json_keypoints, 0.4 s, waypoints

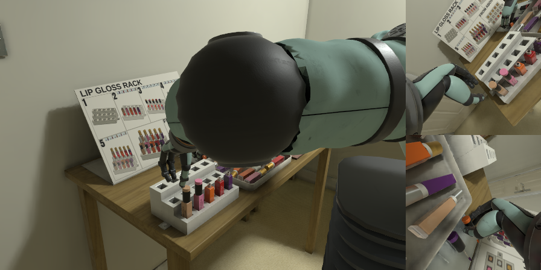R 597 -184 27, 36 -11 -93, 30 95 0, 13, tips 13 27 104, 17 52 105, 3 52 105. L 501 160 142, 0 0 -100, -90 43 0, 24, tips 13 -21 105, 18 -57 105, 4 -58 106. Base. Camera 224 652 466, 37 -85 -37, -92 -40 0
{"right": {"points": [554.3, -170.9, 138.2, 592.3, -200.0, 26.9, 602.1, -168.5, 26.9], "thumb": [12.7, 26.6, 104.4], "index": [17.5, 52.1, 105.2], "middle": [3.1, 52.2, 104.9]}, "left": {"points": [500.4, 160.3, 261.8, 480.8, 169.4, 141.7, 520.5, 150.7, 141.8], "thumb": [12.6, -21.2, 104.6], "index": [17.6, -57.2, 105.1], "middle": [3.7, -58.1, 105.7]}, "base": [0.0, 0.0, 0.000]}

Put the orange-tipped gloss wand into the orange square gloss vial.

{"right": {"points": [562.5, -162.3, 244.2, 568.4, -157.5, 124.0, 577.9, -140.2, 126.8], "thumb": [13.7, 37.5, 101.4], "index": [17.1, 44.3, 102.7], "middle": [3.3, 50.0, 104.4]}, "left": {"points": [500.4, 160.4, 261.9, 481.0, 169.4, 141.8, 520.0, 150.9, 141.9], "thumb": [12.8, -21.4, 104.6], "index": [17.6, -57.0, 105.0], "middle": [3.7, -58.0, 105.7]}}
